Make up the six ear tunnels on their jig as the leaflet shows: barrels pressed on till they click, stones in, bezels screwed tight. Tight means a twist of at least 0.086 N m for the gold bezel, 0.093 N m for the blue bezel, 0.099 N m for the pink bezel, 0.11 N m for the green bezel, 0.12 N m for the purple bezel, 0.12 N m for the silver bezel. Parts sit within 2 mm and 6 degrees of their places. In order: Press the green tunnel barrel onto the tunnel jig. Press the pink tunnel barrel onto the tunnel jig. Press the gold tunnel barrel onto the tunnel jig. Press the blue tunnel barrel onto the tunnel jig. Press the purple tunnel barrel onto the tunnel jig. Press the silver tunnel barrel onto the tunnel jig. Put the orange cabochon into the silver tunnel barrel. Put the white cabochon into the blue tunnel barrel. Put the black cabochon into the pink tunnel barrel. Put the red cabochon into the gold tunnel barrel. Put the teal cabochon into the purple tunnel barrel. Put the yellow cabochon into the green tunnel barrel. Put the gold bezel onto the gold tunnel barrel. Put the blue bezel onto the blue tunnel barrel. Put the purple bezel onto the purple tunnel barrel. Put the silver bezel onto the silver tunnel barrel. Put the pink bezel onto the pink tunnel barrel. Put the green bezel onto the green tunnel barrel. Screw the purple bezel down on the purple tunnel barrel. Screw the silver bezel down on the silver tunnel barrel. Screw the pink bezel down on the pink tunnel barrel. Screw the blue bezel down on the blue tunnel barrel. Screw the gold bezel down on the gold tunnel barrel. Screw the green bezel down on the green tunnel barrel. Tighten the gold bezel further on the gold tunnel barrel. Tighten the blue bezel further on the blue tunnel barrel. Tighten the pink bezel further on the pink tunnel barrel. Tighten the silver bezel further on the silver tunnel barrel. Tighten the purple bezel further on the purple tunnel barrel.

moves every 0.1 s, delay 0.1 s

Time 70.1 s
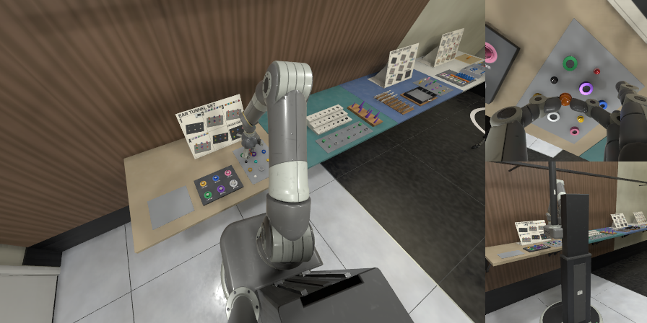C555 R511698400507600499547498588013t500480658i530598676m500516660r470603673e527554343

R474499455498500497500
R472499455498500498500
R472500455498500498500
R474501456498500497500
R474501458498500498500
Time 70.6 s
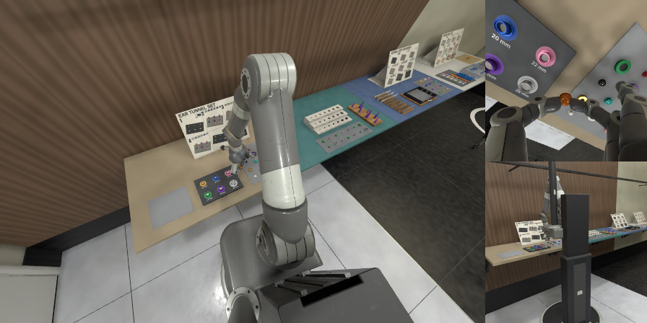C555 R495698375511599496548498588013t500480658i530598676m500516660r470603673e513546334

R476503460498500498500e483496489
R483507471
R489511482499500499500
R497511490
R502508496
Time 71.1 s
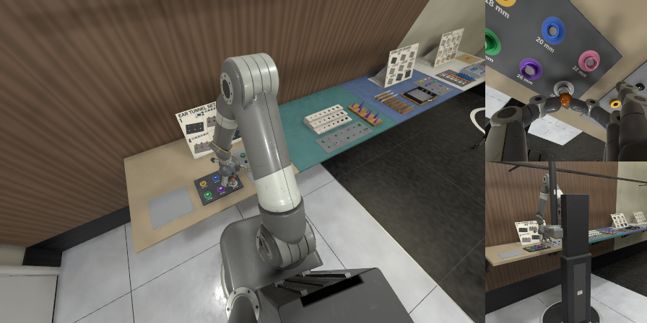C555 R486702359515599494548498588013t500480658i530598676m500516660r470603673e503544329

R504505498
R503503499
hold
hold
hold
R501502500
